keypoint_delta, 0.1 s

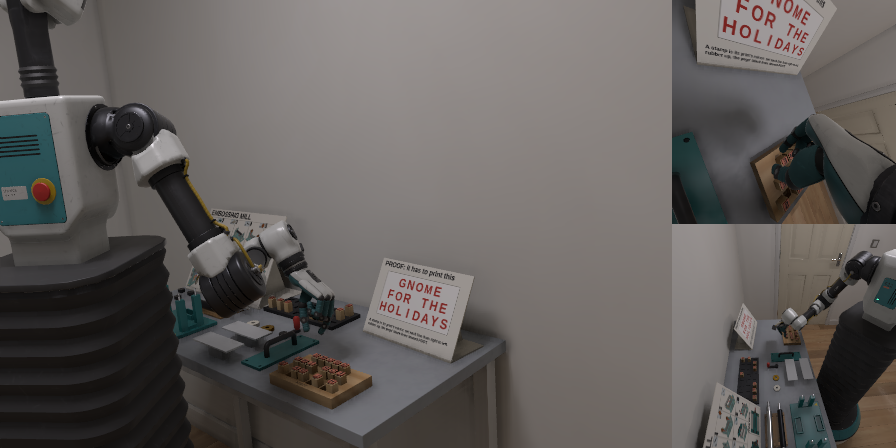R -93 503 1300, -20 97 -17, 96 16 -24, 10, tips 15 29 125, 15 64 126, 6 43 74, -10 40 67, -22 39 59. Base. Camera 595, -2 20 98, 100 8 0

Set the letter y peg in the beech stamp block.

R485498569505500494507501505t500500500i500500500m500500500r500500500l500500499 B500500500
